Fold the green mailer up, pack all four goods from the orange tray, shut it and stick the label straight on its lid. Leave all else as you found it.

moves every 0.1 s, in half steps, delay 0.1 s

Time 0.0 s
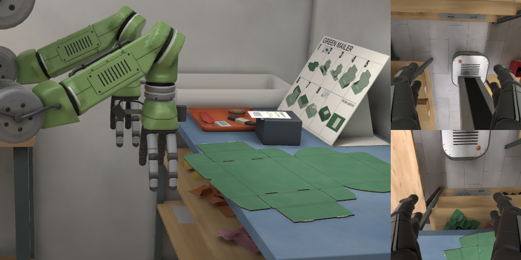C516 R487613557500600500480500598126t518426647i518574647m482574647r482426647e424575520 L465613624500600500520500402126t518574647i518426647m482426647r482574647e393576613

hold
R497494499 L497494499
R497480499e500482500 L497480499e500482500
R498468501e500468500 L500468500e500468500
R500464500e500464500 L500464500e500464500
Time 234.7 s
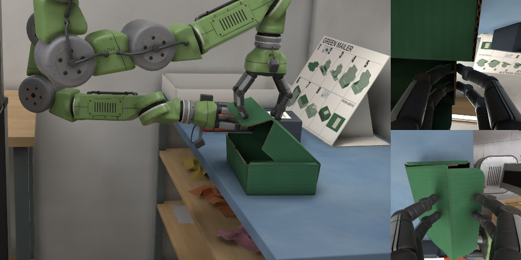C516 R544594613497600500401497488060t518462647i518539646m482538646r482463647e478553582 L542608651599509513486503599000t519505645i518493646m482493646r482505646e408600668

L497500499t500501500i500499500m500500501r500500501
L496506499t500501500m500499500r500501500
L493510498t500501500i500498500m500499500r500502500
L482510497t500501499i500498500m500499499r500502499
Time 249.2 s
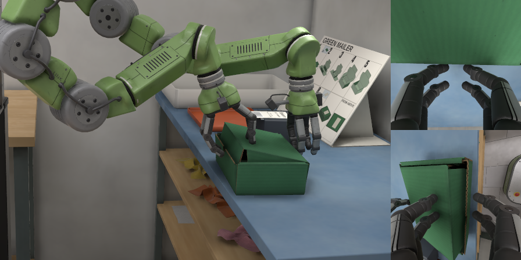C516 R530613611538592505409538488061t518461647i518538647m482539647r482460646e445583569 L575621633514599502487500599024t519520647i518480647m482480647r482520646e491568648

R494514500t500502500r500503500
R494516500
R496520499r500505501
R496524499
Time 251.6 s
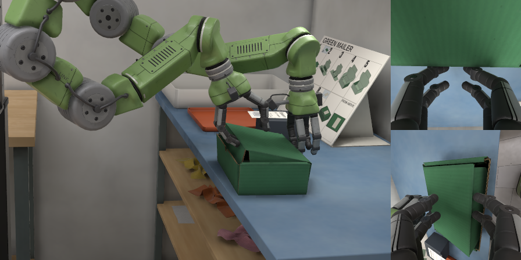C516 R538604613547588506413547489060t518462647i518538646m482539647r482462646e450582572 L575621633514599502487500599024t519520647i518480647m482480647r482520646e491568648

R507474502499500504500
R506474500499500504500
R506474500500500506500 Li500500499
R507476502498500507500
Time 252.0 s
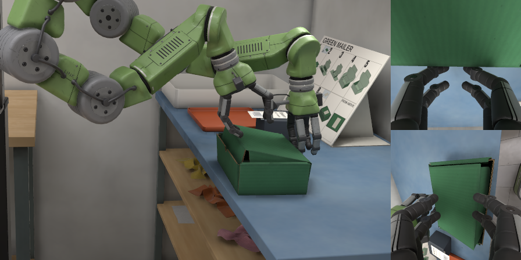C516 R540599613543590505411544489060t518462647i518538646m482539647r482462646e454579574 L575621633514599502487500599024t519520647i518480647m482480647r482520646e491568648

R509476501499500509500
R509478501499500509500 Li500499500
R504484501
hold
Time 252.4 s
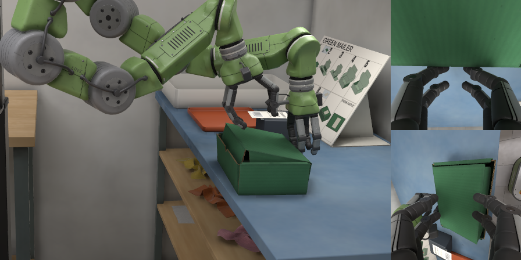C516 R542596613538592504409539488060t518462647i518538646m482538647r482462646e459575576 L575621633514599502487500599024t519520647i518480646m482480647r482520646e491568648

hold
hold
R505500475506496500500 L510474505500498500500t500506500i500493500m500494500r500506500
R514504450515494502500 L523450512499500498500t500512500i500486500m500488500r500512500
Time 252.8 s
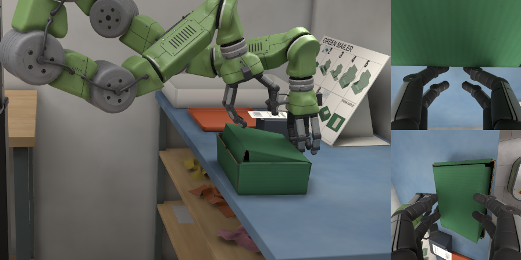C516 R542595612539592506409539488060t518462647i518538646m482538647r482462646e459575575 L576619634513599502487500599026t519521647i518479646m482479647r482520646e492567648

R517506434518492503500 L512446526499514496500t500516500i500482500m500484500r500517500
R515506434517492501500 L489460537501528496500t500513500m500486500r500514500
R514506437517492501500 L475466546500536494500i500493500
R514506437516492499500 L473464548500538494500
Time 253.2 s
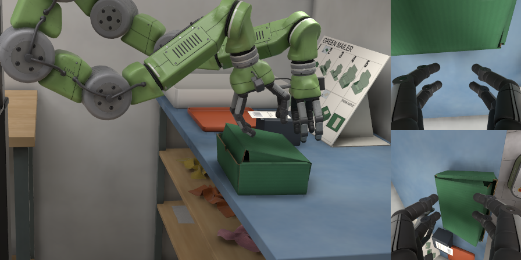C516 R546597598536591520409539488060t518462647i518538646m482538647r482462646e458577569 L576610640517598499503500600058t519537647i518463646m482464647r482536646e491568652

R516506436516492499500 L475466548500538494500
R516508438517492501500 L477468547502538493500
R515516447515492502500 L476470545502538493500
R510526459511494501500 L475472541502538493500
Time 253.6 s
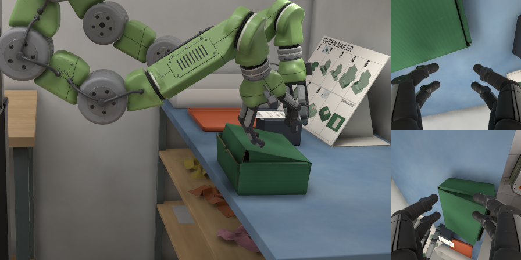C516 R550599586534588533409540487060t518462647i518538646m482538647r482462646e459578564 L571603649522597494530499595059t519538647i518462646m482462647r482538646e486572657

R504544478 L470482537504538492500
R498550494 L464490532505538490500
R494540508 L460496527505536490500
R492520515499500498500 L460496527507536487500
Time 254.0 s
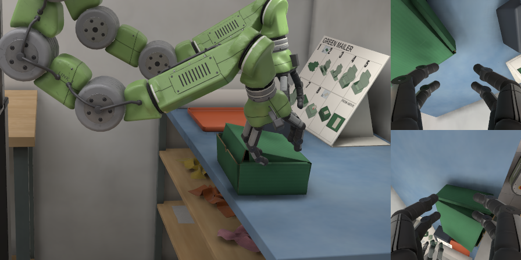C516 R550608584533587536409540487060t518462647i518538646m482538647r482462646e457581563 L565600656527596491554493584059t519538647i518462646m482462647r482538646e480576662

R493510519 L462498525507536487500
R495506518 L462498527507536489500
R497504511 L462498527505536490500
L462498527505536488500
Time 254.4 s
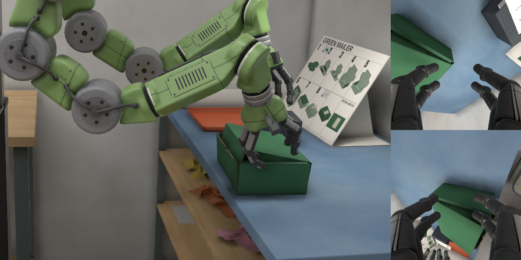C516 R550610587534587536410540487060t518462647i518538646m482538647r482462646e456582564 L557600661532594487573484567059t519538647i518462646m482462647r482538646e471581665

L462498525507536487500
L461500523507536487500
L461504514507534487500
L459510504507534487500
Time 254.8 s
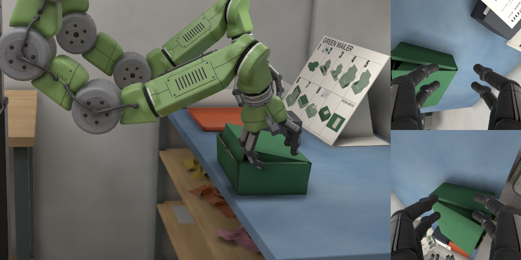C516 R550610587534587536410540487060t518462647i518538646m482538647r482462646e456582564 L550600666537591482585474545059t519538647i518462646m482462647r482538646e463585667

L460514498508534485500
L460518494507534483500
L458520492507534483500
L462520491506532486500
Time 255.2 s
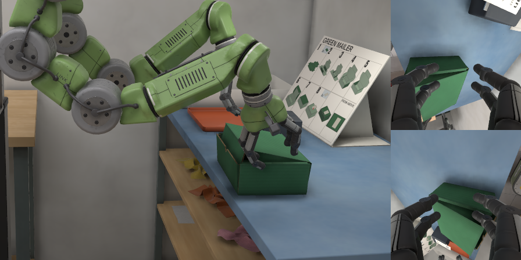C516 R550610587534587536410540487060t518462647i518538646m482538647r482462646e456582564 L542604664543588478590462521059t519538647i518462646m482462647r482538646e451590666

L475518487503520491500
L492518482
L500518479
L502516479
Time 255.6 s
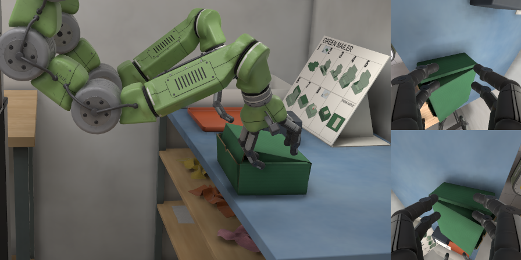C516 R550610587534587536410540487060t518462647i518538646m482538647r482462646e456582564 L539608661544586475590458513059t519538647i518462646m482462647r482538646e446593665

R497500505 L500510481
R495498512 L500502485
L500498492
hold
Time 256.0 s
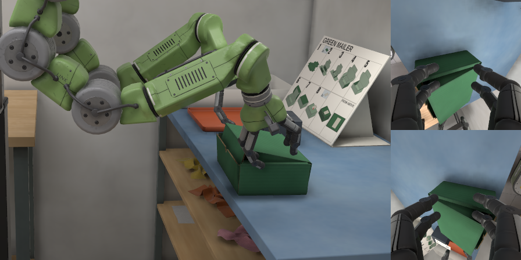C516 R550610589534587535410540486060t518462647i518538646m482538647r482462646e456582564 L540609658544586475590458513059t519538647i518462646m482462647r482538646e446593664

hold
R501494502 L499494498
R501486504 L501486497
R505474503m500499500 L504474499
R509464503 L508464498
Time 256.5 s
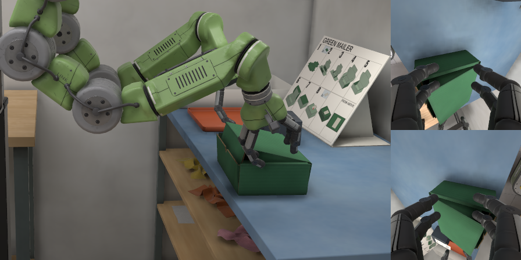C516 R550608589533587535410540486060t518462647i518538646m482539647r482462646e457581564 L540607658544586475590458512059t519538647i518462646m482462647r482538646e447592665

R512464505 L508464500
R510470505 L510468499
R510472505 L510472499
R512474505 L510472499m500501500
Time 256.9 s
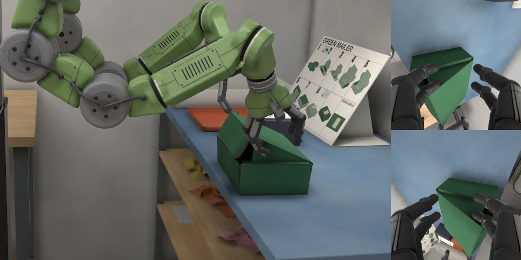C516 R552602589533587535410540486060t518462647i518538646m482538646r482462646e461578564 L542601658544586475590458513059t519538647i518462646m482462647r482538646e452590665

R512474505 L513474500
R512476505 L513474500
R514476504 L515474500
R516476505 L515474500
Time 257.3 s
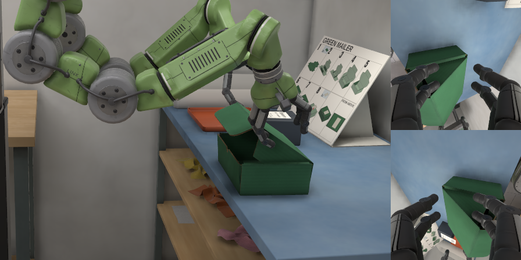C516 R555597590533587535410540486060t518462647i518538646m482538646r482462646e465576564 L545596659544586475590458512059t519538647i518462646m482462647r482538646e457587666

R516476505m500499501 L515476500
R518476505 L516476499
R518478505 L519478500
R519480507 L519478500
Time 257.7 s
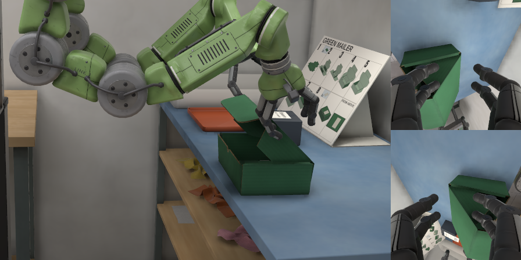C516 R559592590533587535410540486060t518462647i518538646m482538647r482462646e470572565 L549591659544586475590458512059t519538647i518462646m482462647r482538646e462584667

R521482506m500499500 L519480500
R521484506 L519480500
R512488505 L512486498
hold
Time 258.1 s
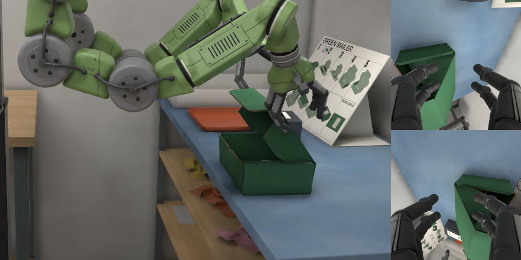C516 R564589591533587535409540486060t518462647i518538646m482538647r482462646e474570565 L553588660544586475590458512059t519538647i518462646m482462647r482538646e466581667

hold
R497498503
R499498503 L497498497
R501498496
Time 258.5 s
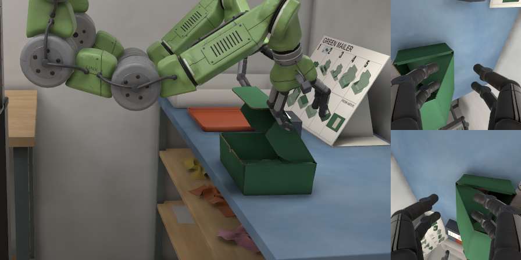C516 R564589591533587535410540486060t518462647i518538646m482537647r482462646e474570565 L553588660544586475590458512059t519538647i518462646m482462647r482538646e466581667

R498500482m500500499 Lm500501500
R486506456503506501500
R470512438501512504500m500501500
R455516449502522506500
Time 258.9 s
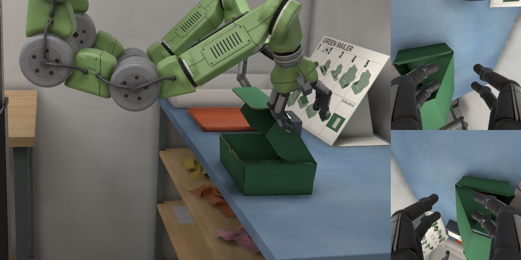C516 R563590585534587535409540489060t518462647i518538646m482537646r482462646e471571563 L554588660544586475590458513059t519538647i518462646m482462647r482538646e466581667

R446518469500532508500
R443520484501536510500
R443518491501538510500
R443518491502538512500
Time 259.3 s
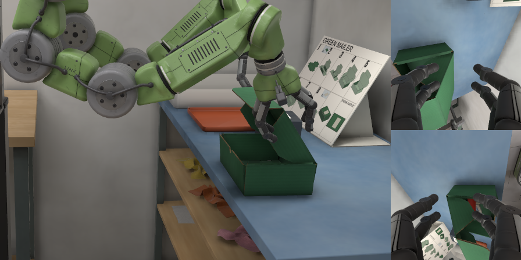C516 R552594578536589529407535510060t518462647i518538646m482538647r482462646e459574563 L553587660544586475590458513059t519538647i518462646m482463647r482538646e466581667

R445520490502538512500 Lm500499500
R449516497503538510500
R452512507504538507500
R457508518508538504500
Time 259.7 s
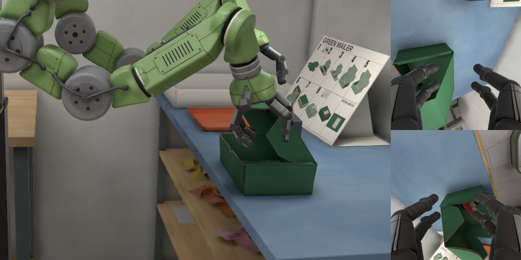C516 R541597577537591520411528536060t518462647i518538646m482538647r482462646e448576564 L553588660544586475590458513059t519538647i518462646m482462647r482538646e466581667

R463506528509538501500
R466504532508538500500
R467504534506538500500
R467504534508538500500
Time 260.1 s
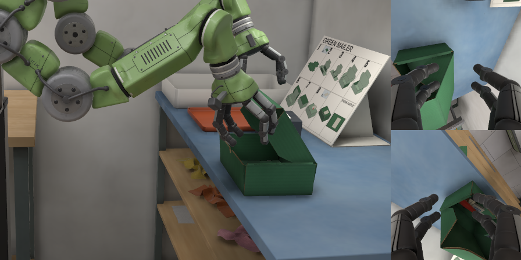C516 R534599582541590514425525561060t518462647i518538646m482538647r482462646e438577564 L553588660544586475590458513059t519538647i518462646m482462647r482538646e466581667

R467504534508538500500
R466504532509538501500
R467504534509538501500e483500493
R475504541512536498500e494502494
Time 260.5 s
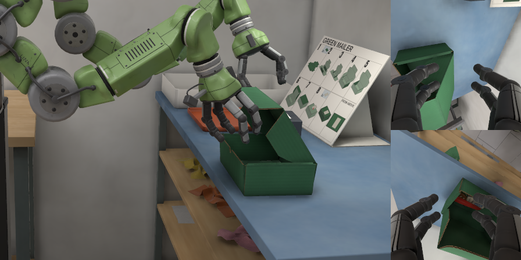C516 R527600589544589507445521581060t518462647i518538646m482538647r482462646e433576562 L553588660544586475590458513059t519538647i518462646m482462647r482538646e466582667

R487506552516534497500e503502497
R502504566520532496500e516500505
R511504576523532495500e526502511
R517506581525530494500e530504516
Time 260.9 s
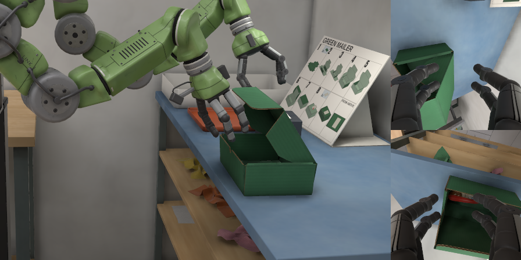C516 R526601601548588506467512594060t518462647i518538646m482538647r482462646e435577562 L553587660544586475590458513059t519538647i518462646m482462647r482538646e466582667

R516504577525526494500e527504519
R509502550516516497500e517502514
R502500518508506498500e506502505
Re500502500
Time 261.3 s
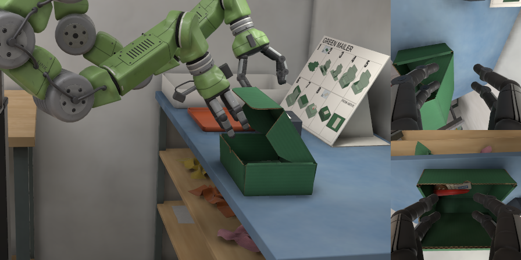C516 R529602614551585509483500598060t518462647i518538646m482538647r482462646e439577565 L554588660544586475590458513059t519538647i518462646m482462647r482538646e466582667

hold
hold
hold
hold
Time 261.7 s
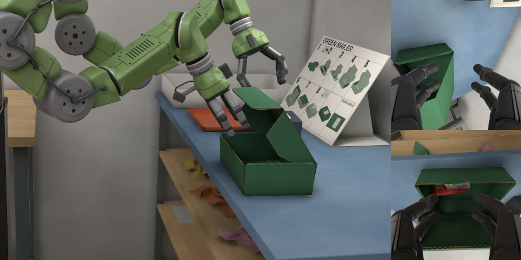C516 R529602613552585510482499598060t518462647i518538646m482538647r482462646e439578565 L553588660544586475590458513059t519538647i518462646m482462647r482538646e466582667

R499500498
hold
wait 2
R513514500503500495500t500494500i500505500m500505500r500494500
R525530500504498492500t500489500i500511500m500511500r500489500
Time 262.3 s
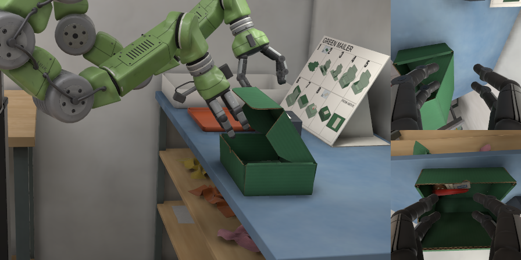C516 R530603613553584511482499598061t518461647i518539646m482539647r482462646e439578565 L553587660544586475590458513059t519538647i518462646m482462647r482538646e466582667

R532538501505498490500t500484500i500516501m500516500r500484501
R532538501507498489500t500485500i500516500m500516500r500484500
R532538501506500492500i500511500
R530538503505500494500
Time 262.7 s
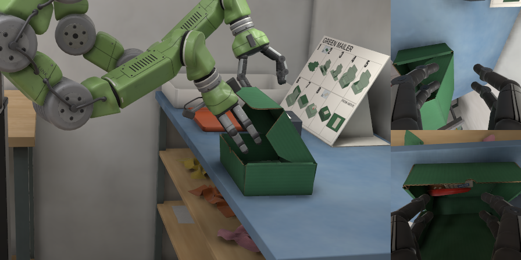C516 R537611614557581514481496598096t518444647i518556647m482556647r482444647e439582565 L554588660544586475590458513059t519538647i518462646m482462647r482538646e466582667

R530538503505498494500
R528540504505498494500
R528542504
R528540504503500497500
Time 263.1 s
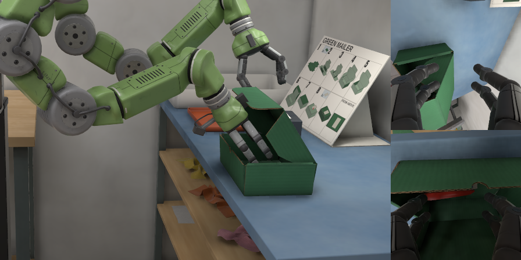C516 R544620615559579517480494598099t518442647i518558647m482558647r482442647e441585566 L553588660544586475590458513059t519538647i518462646m482462647r482538646e466582667

R524534503
R518526503
R509518501
R502512499
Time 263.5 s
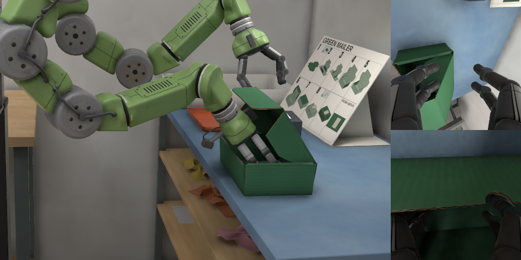C516 R548625616560578518480493598100t518442647i518558647m482558647r482442647e444586567 L553588660544586475590458513059t519538647i518462646m482462647r482538646e466582667

hold
Rt501500500
hold
hold
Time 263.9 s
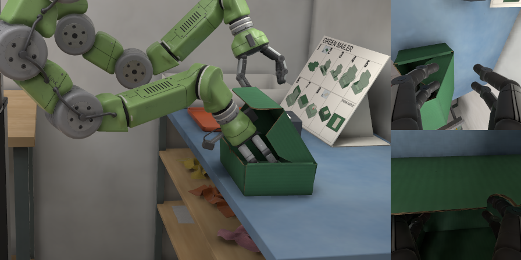C516 R548625616560578517480494598099t518442646i518558647m482558647r482442647e444586567 L553588660544586475590458513059t519538647i518462646m482462647r482538646e466582667

R498506501
R497504505
R497504509t502500500
R497504516
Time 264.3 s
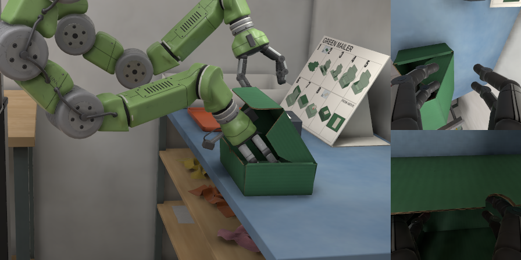C516 R548625616560578517480495598102t518440646i518558647m482558647r482442647e444586568 L553588660544586475590458513059t519538647i518462646m482462647r482538646e466582667

R496504520
R494504521t501504501
R494506521t501505501
R495506523t501506501
